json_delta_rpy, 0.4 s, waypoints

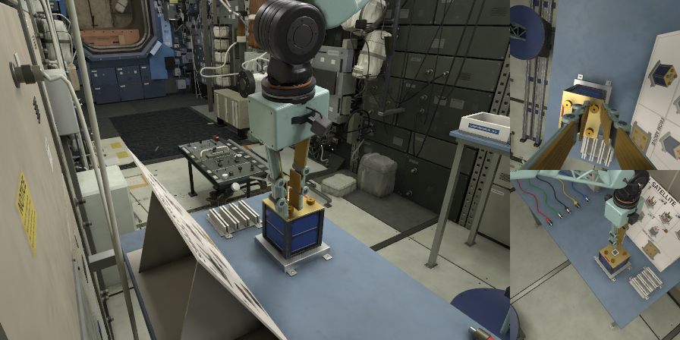R 900 -243 976, -13 -13 -98, 99 6 -14, 25. Camera 1262 250 1327, -45 -79 -42, -87 50 -1

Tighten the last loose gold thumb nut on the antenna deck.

{"arm": {"position": {"x": 0.0, "y": 0.2, "z": -0.4}, "rotation": {"roll": 6.5, "pitch": 2.8, "yaw": 37.5}}}
